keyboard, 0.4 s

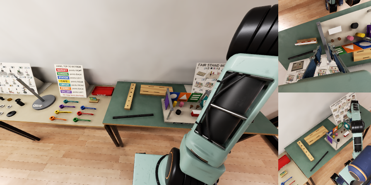R 487 432 388, 0 100 0, -100 0 8, 29. Base. Camera 618, 0 72 70, 100 0 0

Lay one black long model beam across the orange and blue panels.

> d63 r16 w23 i2 e19 l1
